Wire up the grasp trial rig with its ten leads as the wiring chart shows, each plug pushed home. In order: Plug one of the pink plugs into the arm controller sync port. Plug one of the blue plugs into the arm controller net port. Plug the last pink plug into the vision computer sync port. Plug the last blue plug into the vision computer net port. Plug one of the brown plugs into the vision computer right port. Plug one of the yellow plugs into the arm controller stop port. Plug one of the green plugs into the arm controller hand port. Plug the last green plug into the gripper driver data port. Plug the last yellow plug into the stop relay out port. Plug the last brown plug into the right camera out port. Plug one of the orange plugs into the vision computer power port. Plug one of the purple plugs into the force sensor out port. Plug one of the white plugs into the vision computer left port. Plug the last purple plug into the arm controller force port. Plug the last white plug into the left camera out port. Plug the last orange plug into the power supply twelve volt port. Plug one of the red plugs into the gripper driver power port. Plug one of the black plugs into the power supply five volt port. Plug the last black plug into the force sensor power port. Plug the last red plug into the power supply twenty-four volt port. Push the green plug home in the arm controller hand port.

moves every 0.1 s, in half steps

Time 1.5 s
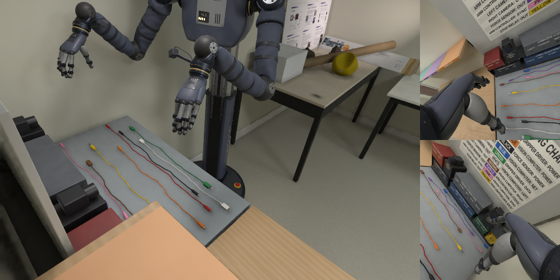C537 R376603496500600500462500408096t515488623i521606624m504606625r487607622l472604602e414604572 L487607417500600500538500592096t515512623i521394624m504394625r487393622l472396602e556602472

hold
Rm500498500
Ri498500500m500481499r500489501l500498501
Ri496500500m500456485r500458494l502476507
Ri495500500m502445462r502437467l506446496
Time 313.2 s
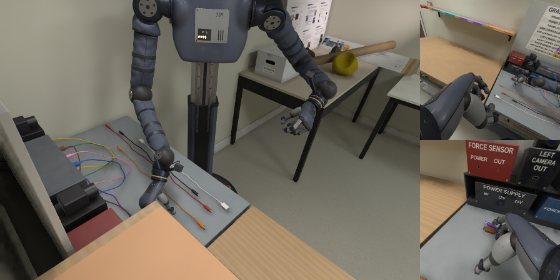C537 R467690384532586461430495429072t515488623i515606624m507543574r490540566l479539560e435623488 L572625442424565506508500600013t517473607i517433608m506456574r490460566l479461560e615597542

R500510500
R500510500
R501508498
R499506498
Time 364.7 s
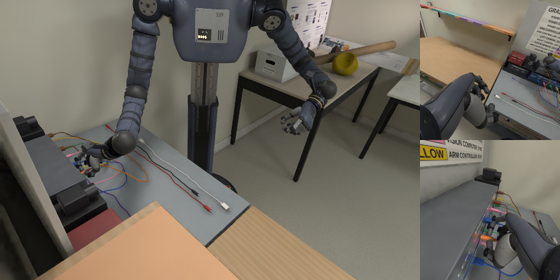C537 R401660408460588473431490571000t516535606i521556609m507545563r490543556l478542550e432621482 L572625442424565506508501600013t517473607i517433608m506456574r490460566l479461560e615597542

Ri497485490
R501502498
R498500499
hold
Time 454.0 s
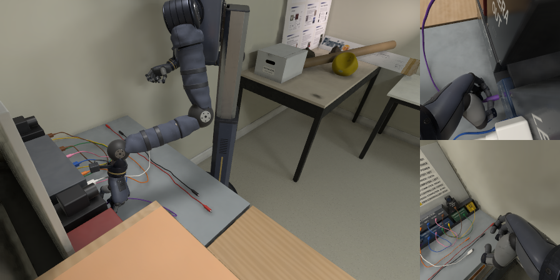C537 R436643564489553416401500514015t517525606i518568607m506544574r490540566l479539559e542608586 L416686394435576496435448555001t518466606i519444608m507455564r490457557l478458552e498620450

Lt501494497
L500500500t501493497i501507496r500500499
L498500499m500500499
hold
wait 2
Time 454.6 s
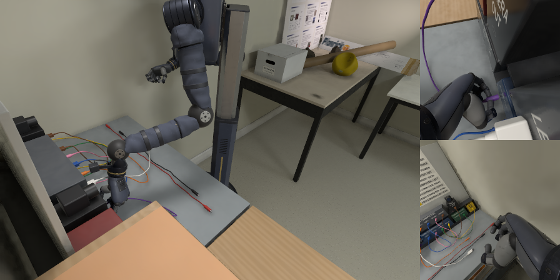C537 R436643564489553416401500513015t517525606i518568607m506544574r490540566l479539559e542608586 L416686394435576496435448555001t517466606i519444608m507455563r490457556l478458551e498620450

hold
hold
L498500499
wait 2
L499500498t501492496i501508496l500500499
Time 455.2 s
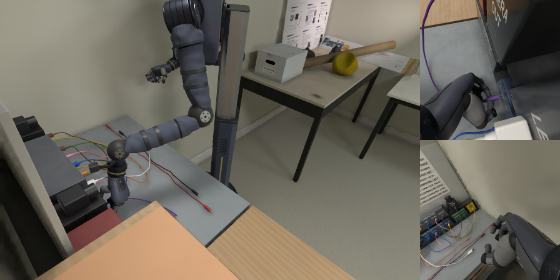C537 R436643564489553416401500513015t517525606i518568607m506544574r490540566l479539559e542608586 L416686394435576496435448555001t517466606i519444608m507455563r490457556l478458551e498620450

Lt502490496i502509495
Lt502489495i502510494
Lt502488494i502512493
Lt502487493i502513492l501500500
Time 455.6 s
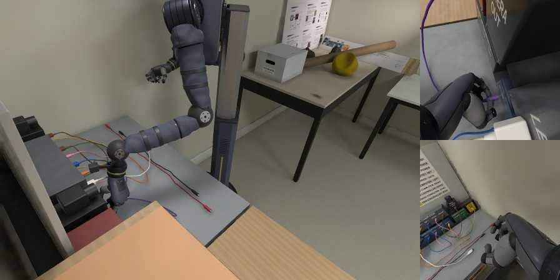C537 R436643564489553416401500514015t517525606i518568607m506544574r490540566l479539559e542608586 L416686394435576496435448555001t517465606i520444608m507455563r490457556l478458551e498620449

Lt502488494i502512493r500499500
Lt502487493i502513492
Lt502491496i502509495r500499499
L499500498t502493497i501507496
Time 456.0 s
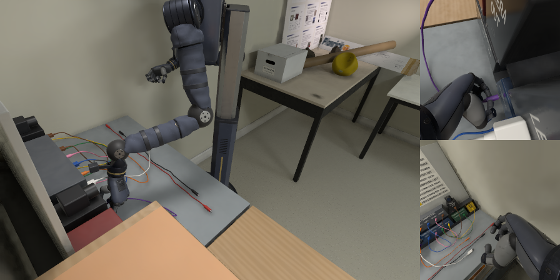C537 R436643564489553416401500514015t517525606i518568607m506544574r490540566l479539559e542608586 L416686394435576496435448555001t517465606i520444608m507455563r490457556l478458551e498620449

L497500497i502508496
L495500496t502491495i501509494
L495500495t502489495i501511494
Lt502488494i501512493
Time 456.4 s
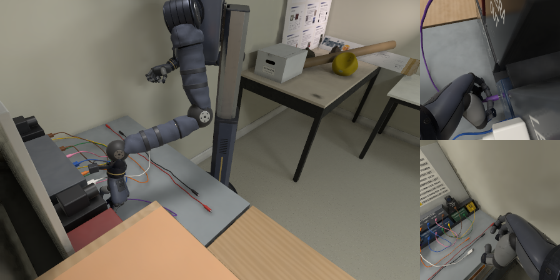C537 R436643564489553416401500513015t517525606i518568607m506544574r490540566l479539559e542608586 L415686393436576496435448555000t517465606i519444608m507455563r490457555l478458550e498620449

L493500494t503486493i502513492
L493500494
Li502514491
L491500494
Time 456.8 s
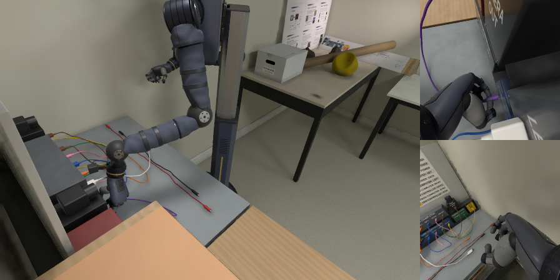C537 R436643564489553416401500514015t517525606i518568607m506544574r490540566l479539559e542608586 L415686393436576496435448555000t517465606i519445608m507455563r490457555l478458550e497621449

L492500492
L490498491500500500500
hold
L488498491
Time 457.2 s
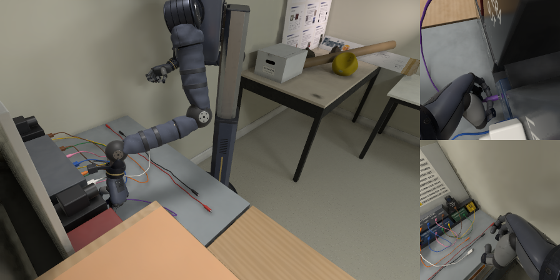C537 R436643564489553416401500513015t517525606i518568607m506544574r490540566l479539559e542608586 L415686393436577496434448554000t516465606i520445608m507455563r490457555l478458550e497621449

hold
L488498491
L489498489
hold
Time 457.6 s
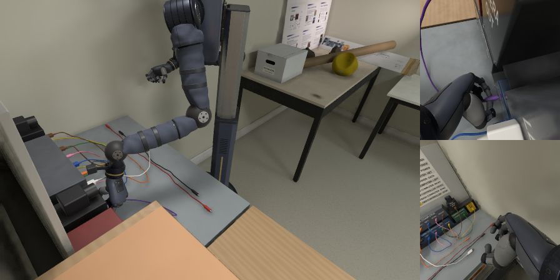C537 R436643564489553416401500513015t517525606i518568607m506544574r490540566l479539559e542608586 L415686392436577496434448554000t516465606i520445608m507455563r490457555l478458550e496621448

hold
Lt505486492
L491498494
hold
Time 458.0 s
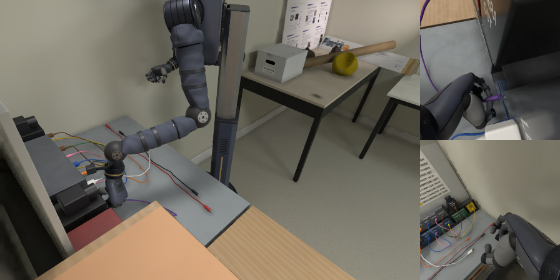C537 R436643564489553416401500514015t517525606i518568607m506544574r490540566l479539559e542608586 L414686392436577496434448554000t516465606i520445608m507455563r490457555l478458550e496621448

L491498494
L489498493
L490498491
L490498491
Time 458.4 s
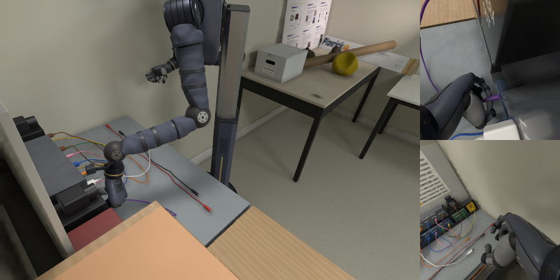C537 R436643564489553416401500514015t517525606i518568607m506544574r490540566l479539559e542608586 L414686392436577496434448554000t516465606i520445608m507455563r490457555l478458550e496621448

L488498491
L489498489
Lt506486493
L489498489
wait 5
L492498492
L495498495
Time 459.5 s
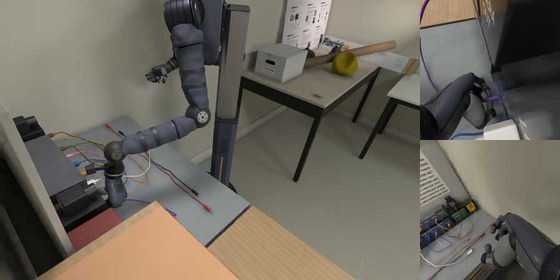C537 R436643564489553416401500514015t517525606i518568607m506544574r490540566l479539559e542608586 L414686392436577496434448554000t516465606i520445608m507455563r490457555l478458550e496621448

L499498498
L501498502
L503500503
L503500505
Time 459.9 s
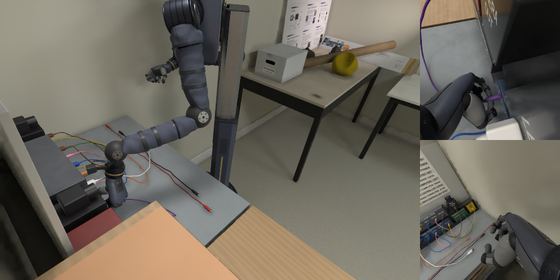C537 R436643564489553416401500514015t517525606i518568607m506544574r490540566l479539559e542608586 L414686392435576496435448555001t518465606i520445608m507455563r490457555l478458550e497621449

Lt504489495i501510494
L503500503t503491496i501509495
Lt502493497i500508495
hold
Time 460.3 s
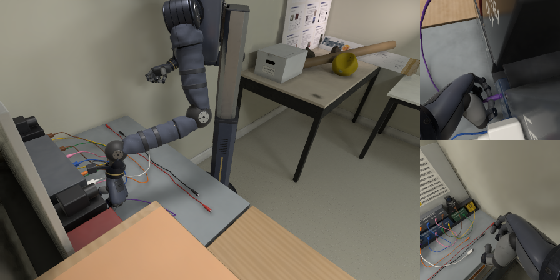C537 R436643564489553416401500514015t517525606i518568607m506544574r490540566l479539559e542608586 L415686393436576496435448555001t519466607i520444609m507455563r490457555l478458550e497621449

hold
Lt501494497i501506496
Lt501498499i501502499
Lt500501500i500499500
Lt500502500i500498500
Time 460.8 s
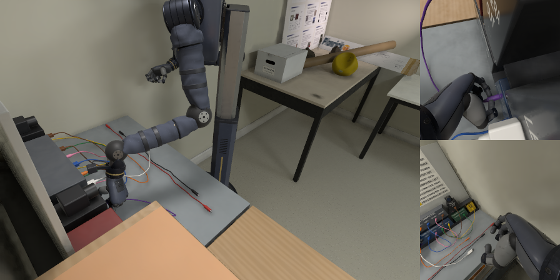C537 R436643564489553416401500513015t517525606i518568607m506544574r490540566l479539559e542608586 L415686393436576496435448555003t520467607i520443609m507455563r490457555l478458550e497621449

L500500500t500503500i500497500
Lt500504500i500496500
Lt499506500i499492500m500501505r500502504l500502504
Lt498503500i498494500m500501506l500501503
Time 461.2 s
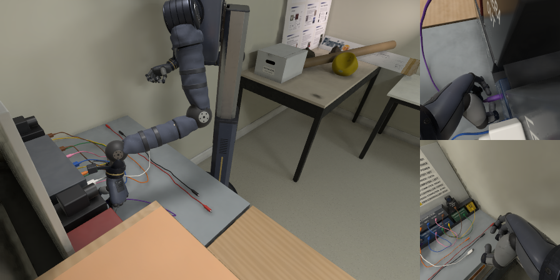C537 R436643564489553416401500513015t517525606i518568607m506544574r490540566l479539559e542608586 L415686393436576496435448555011t519472607i519437609m507456565r490458557l478459552e497621449

Lt498500500i498496499m500500506r500502507l501502506
Lm499500506r500501503l501501503
Lm499500505l500500502
Lm500501504r500500502l500500502
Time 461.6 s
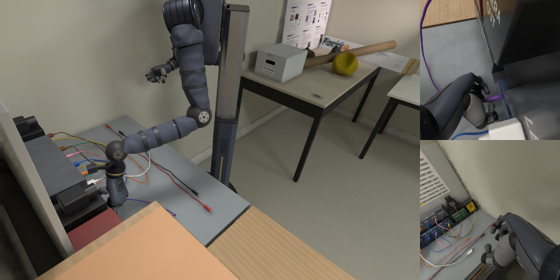C537 R436643564489553416401500513015t517525606i518568607m506544574r490540566l479539559e542608586 L415686393436576496435448555011t517471607i518435608m506456572r490459562l478460556e497621449

Lm500500502
hold
Lr500500502l500500502
L502498501
L506492502r500500502
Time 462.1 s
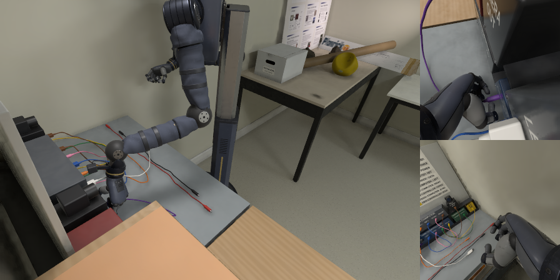C537 R436643564489553416401500514015t517525606i518568607m506544574r490540566l479539559e542608586 L415686393436576496435448555011t517471607i518435608m506456574r490459565l478461559e497621449

L514486504r500501501
L525478507
L534472511496504499500e543488501
L545466517491510495500e565474483
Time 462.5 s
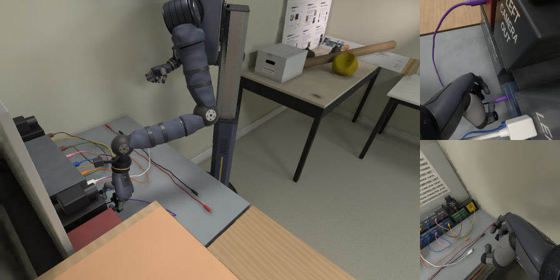C537 R436643564489553416401500513015t517525606i518568607m506544574r490540566l479539559e542608586 L421681395436577496435449557011t517471607i518435608m506456574r490460566l478461559e503619450

L552464521487518494500e576464479
L555466525485522494500
L554470529484524491500e572464503
L552472531484526491500e570456494
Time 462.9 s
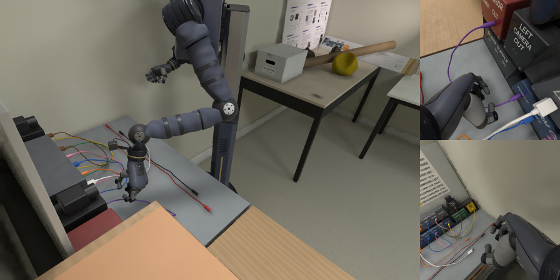C537 R436643564489553416401500513015t517525606i518568607m506544574r490540566l479539559e542608586 L433673401441580497443461573011t517471607i518435608m506456574r490460566l478461559e520612448

L547474532483526493500e567448483
L540478534483526493500
L531482538485528494500
L521486543486528496500e541468511
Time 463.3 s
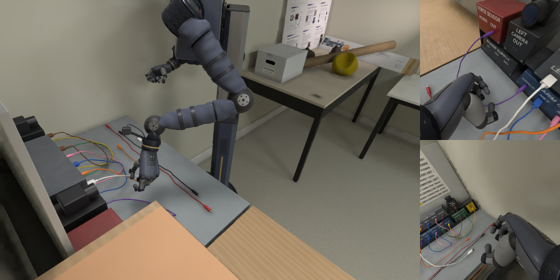C537 R436643564489553416401500513015t517525606i518568607m506544574r490540566l479539559e542608586 L441669409444583499458473587011t517471607i518435608m506456574r490460566l478461559e532602448

L514490547486528498500
L512494549486530498500e528468495
L510494548486530498500e524464480
L510494548488530499500
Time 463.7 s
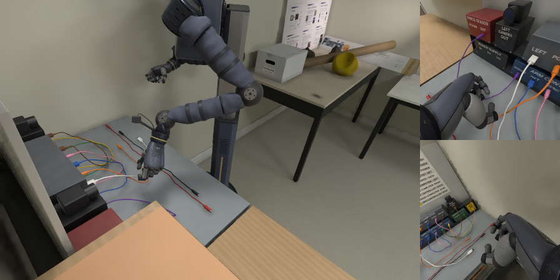C537 R436643564489553416401500513015t517525606i518568607m506544574r490540566l479539559e542608586 L444667420446584502479484596011t517471607i518435608m506456574r490460566l478461559e539595447

L507496550488530499500e520478503
L507496550488528497500
L507494552488528497500
L504496553488530499500
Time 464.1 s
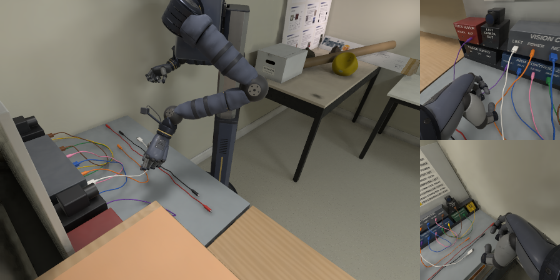C537 R436643564489553416401500514015t517525606i518568607m506544574r490540566l479539559e542608586 L445666431449586506500493600011t517471607i518435608m506456574r490460566l478461559e543591449

L500496554488530499500e510486501
L494498559490530499500e500492485
L489502563494528500500t500501500
L484506566496526499500e494510500
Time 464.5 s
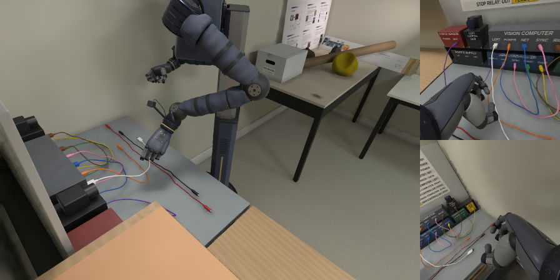C537 R436643564489553416401500514015t517525606i518568607m506544574r490540566l479539559e542608586 L444666444451586511522500598011t517472607i518435608m506456574r490460566l478461559e544589448

L482510568498522499500i500499500
L479510569500520500500
L479510569502520501500e483522502
L478512566502520501500e471524478
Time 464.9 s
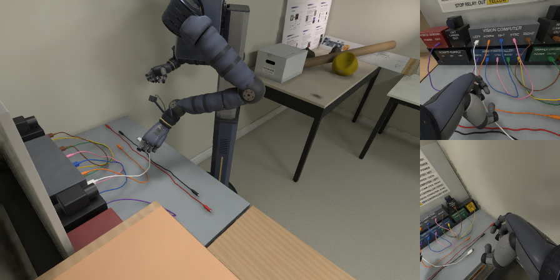C537 R436643564489553416401500514015t517525606i518568607m506544574r490540566l479539559e542608586 L439668460454587518537500593012t517472607i518434608m506456574r490460566l478461559e541594450

L478512565500520500500t500501500e467524476
L478510565500520500500
L478508566500520500500t500501500i500499500
L477506568500520500500e477530508
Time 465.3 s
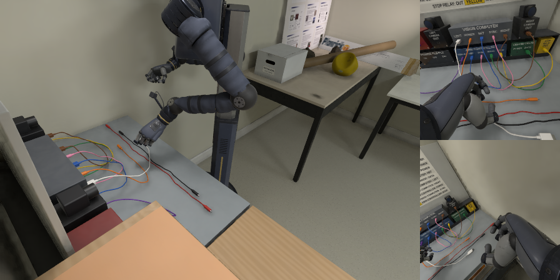C537 R436643564489553416401500514015t517525606i518568607m506544574r490540566l479539559e542608586 L434671475457587525550500586013t517473607i518433608m506456574r490460566l478461559e535600449

L477506568500520500500t500501500
L478510565500520500500
L478514565502520501500
L479516563502518501500e468528512
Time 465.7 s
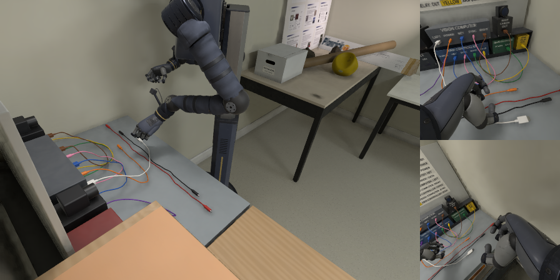C537 R436643564489553416401500514015t517525606i518568607m506544574r490540566l479539559e542608586 L430673489461586531563500578014t518474607i518433608m506456574r490460566l478461559e530606452

L477520562500516500500i499499500e458530503
L475528560501516498500e450534501
L476534558501514498500e443534497
L479540552500512500500
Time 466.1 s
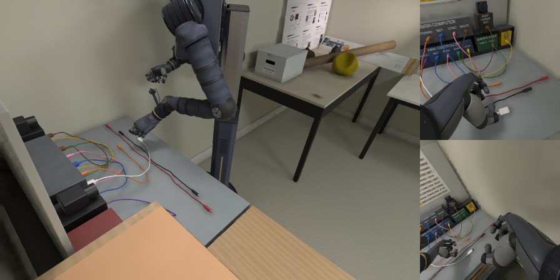C537 R436643564489553416401500514015t517525606i518568607m506544574r490540566l479539559e542608586 L424680503465587535571500571015t518474607i517432608m506456574r490460566l478461559e519613453

L481544547500510500500e450526509
L489544534502506501500e451522499
L493542517500504500500
L498536508
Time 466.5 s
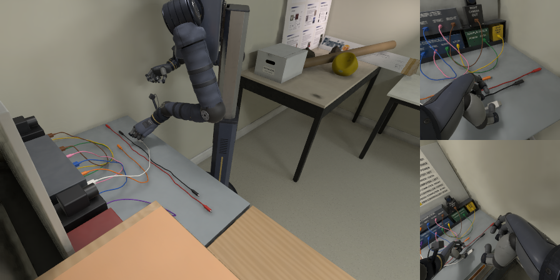C537 R436643564489553416401500514015t517525606i518568607m506544574r490540566l479539559e542608586 L422689509466587537574500567015t518474607i517432608m506456574r490460566l478461559e510618454

L501526504
L500512500
hold
L501500498
hold
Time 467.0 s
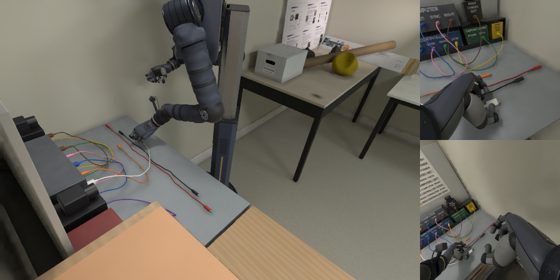C537 R436643564489553416401500514015t517525606i518568607m506544574r490540566l479539559e542608586 L422692509466587537574500567015t518474607i517432608m506456574r490460566l478461559e509619456

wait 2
L500502500
L500506500
L500510500499500498500e490504497
L499512502
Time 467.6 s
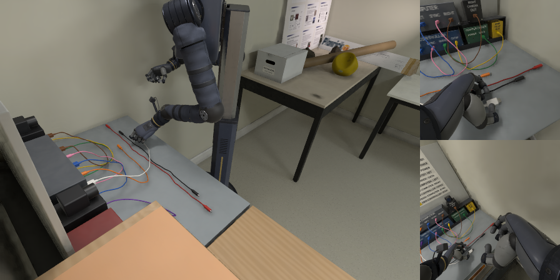C537 R436643564489553416401500514015t517525606i518568607m506544574r490540566l479539559e542608586 L422693509467587536574500568015t518474607i517432608m506456574r490460566l478461559e508619456

L498512501e486504496
L498510501498500499500
L500510500e483504493
L502510501
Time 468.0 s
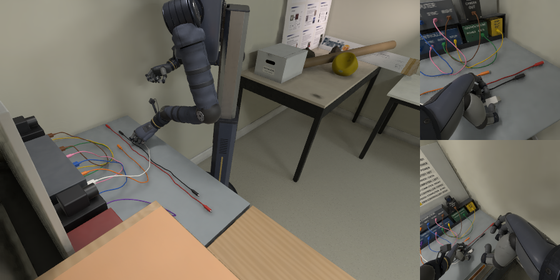C537 R436643564489553416401500514015t517525606i518568607m506544574r490540566l479539559e542608586 L422696509467588535574500568015t518474607i517432608m506456574r490460566l478461559e505620455

L501512498
L499512502501500498500
L499508502
L502506501
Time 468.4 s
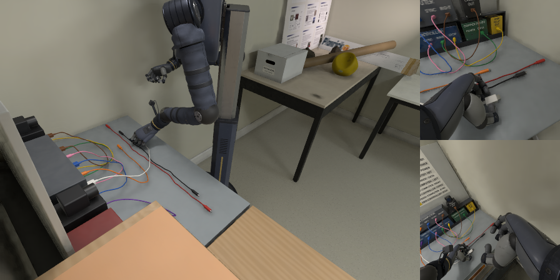C537 R436643564489553416401500514015t517525606i518568607m506544574r490540566l479539559e542608586 L422698509468588535574500568015t518474607i517432608m506456574r490460566l478461559e504620455

L502506501
L500506500
L500504500
hold
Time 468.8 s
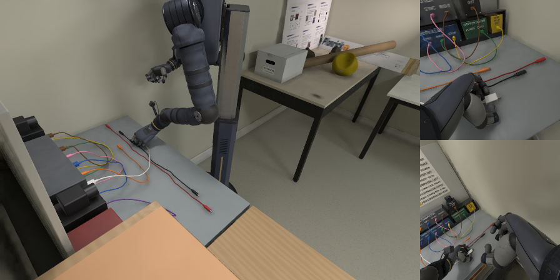C537 R436643564489553416401500514015t517525606i518568607m506544574r490540566l479539559e542608586 L422699509468588535574500568015t518474607i517432608m506456574r490460566l478461559e504620456

L500502500
L500504500
hold
L500500500
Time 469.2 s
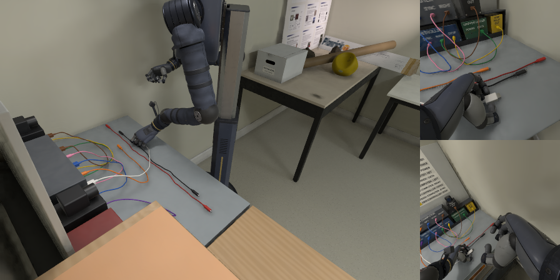C537 R436643564489553416401500514015t517525606i518568607m506544574r490540566l479539559e542608586 L422699509468588535574500568015t518474607i517432608m506456574r490460566l478461559e504621456

Lt499501500
hold
hold
hold
hold
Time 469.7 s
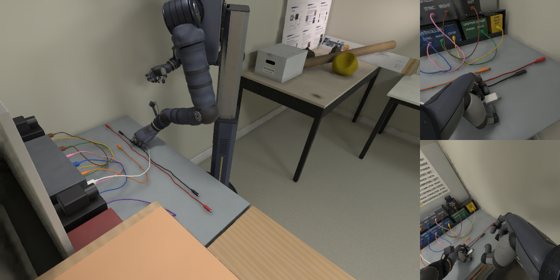C537 R436643564489553416401500514015t517525606i518568607m506544574r490540566l479539559e542608586 L422699509468588535574500568015t517474606i517432608m506456574r490460566l478461559e504621456

hold
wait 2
L500502500t501495500i501505500
hold
Li501505500
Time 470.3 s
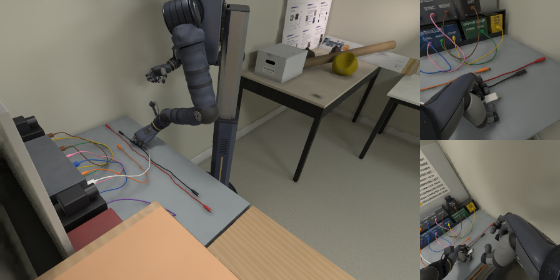C537 R436643564489553416401500514015t517525606i518568607m506544574r490540566l479539559e542608586 L422699509468588535574500568011t518471606i518435608m506456574r490460566l478461559e504621456

Li500505500
Li500505500
Lt499498500i500505500
L502502501t500499500i500501500
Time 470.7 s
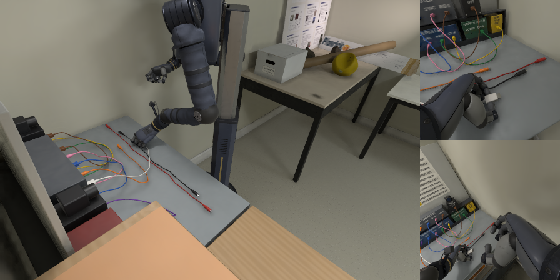C537 R436643564489553416401500514015t517525606i518568607m506544574r490540566l479539559e542608586 L422699509468588535574500568007t518469607i518439608m506456574r490460566l478461559e504621456

Lt500498499i501504498
Lt500495498i501507497m500500497r500500497l501500498
Lt500493497i501509496
Lm500500497r500500497l501500497
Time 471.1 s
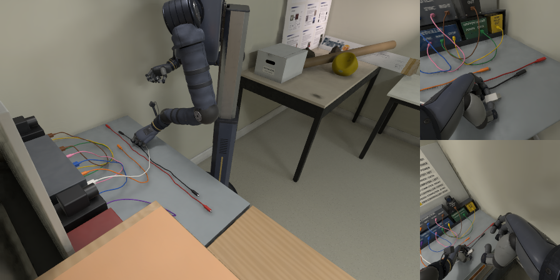C537 R436643564489553416401500514015t517525606i518568607m506544574r490540566l479539559e542608586 L422699509468588535574500568006t517468606i518439608m506456571r490460564l479461558e504621456

L500500500t501493497m500500497r500500497
L500498500m500500497r500500497l500500498
L502494501m500500497r500500497l500500498
L502488501t500495498i501507497m500500497r500500497l500500498
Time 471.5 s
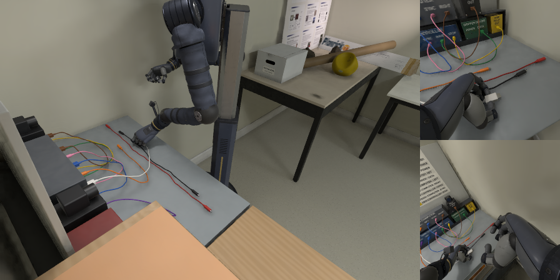C537 R436643564489553416401500514015t517525606i518568607m506544574r490540566l479539559e542608586 L422699509468588535574500568005t518468606i518439608m506456568r490460560l479460555e504620456

L501480498t500497499i501505498m500500497l500499498
L502474494m500499498r500499499l500499498
L502468492500498500500
L503468488500496500500r500498500
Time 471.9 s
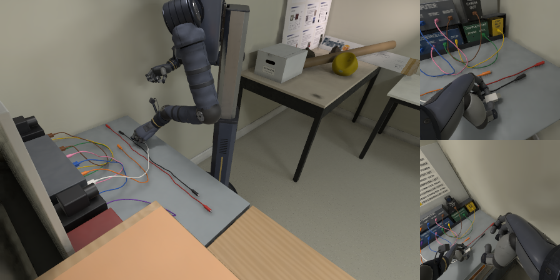C537 R436643564489553416401500513015t517525606i518568607m506544574r490540566l479539559e542608586 L423693508468588535573500568006t518468607i518439608m506456565r490460559l479460553e506619454

L505470483500496500500
L503472480499494502500
L503472480499494502500
L505474483500494500500
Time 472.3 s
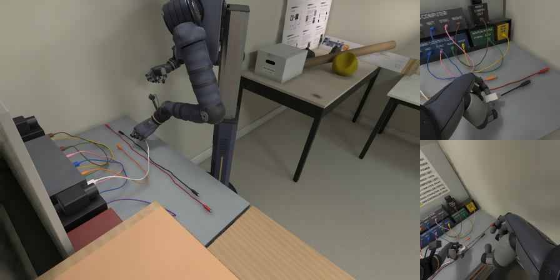C537 R436643564489553416401500513015t517525606i518568607m506544574r490540566l479539559e542608586 L424687504466588534571500571006t518468607i518439608m506455565r490458559l479459553e510617451

L507478483500494500500e508492486
L504484485500496500500
L503490490500498500500
L501494496500498500500
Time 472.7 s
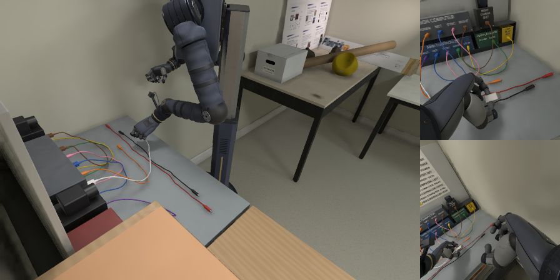C537 R436643564489553416401500513015t517525606i518568607m506544574r490540566l479539559e542608586 L425683501465588533568500573006t518468607i518439608m506455565r490458559l479459553e511616448

hold
L500500500
hold
hold
L502496494500498500500
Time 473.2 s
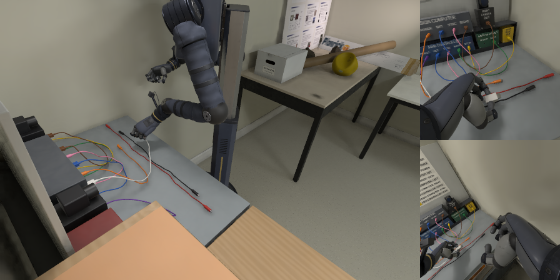C537 R436643564489553416401500514015t517525606i518568607m506544574r490540566l479539559e542608586 L425683501465588532568500573006t518468607i518439608m506455565r490458559l479459553e512616448

L504490486500496500500
L508484479500494500500
L509480474502494501500
L510476465501492502500
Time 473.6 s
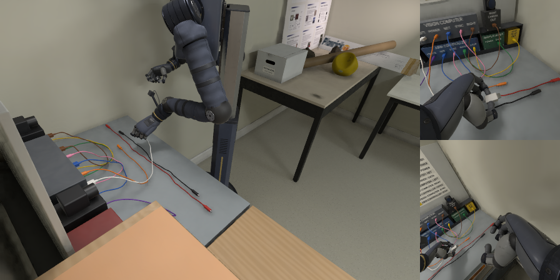C537 R436643564489553416401500513015t517525606i518568607m506544574r490540566l479539559e542608586 L426679496463588531565500576006t518468607i518439608m506455565r490458559l479459553e514613446

L511472459499490502500
L512470458499488502500
L511472459501488502500e517480476
L511474459502488501500
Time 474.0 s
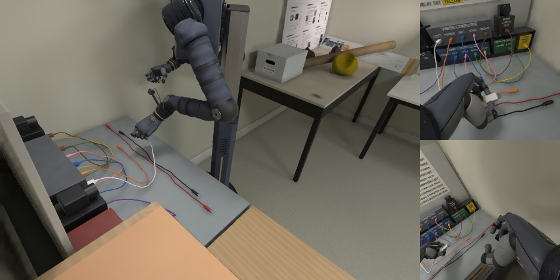C537 R436643564489553416401500514015t517525606i518568607m506544574r490540566l479539559e542608586 L429673487460587529558500582006t518468607i518439608m506455565r490458559l479459553e519609441

L512476456500488500500
L512476456499486502500
L515480454499486502500
L517484453500484500500
